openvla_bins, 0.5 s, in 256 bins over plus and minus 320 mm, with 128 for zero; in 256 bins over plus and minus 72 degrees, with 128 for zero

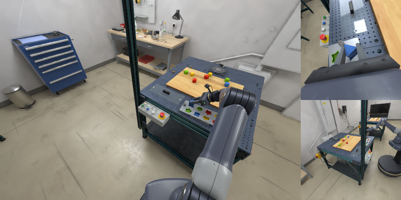R 332 8 900, -62 19 76, 57 -56 61, 34. Base. Head 0 43. Camera 691, 0 -73 -68

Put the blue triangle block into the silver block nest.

129 129 129 128 128 128 1 128 128 128 128 128
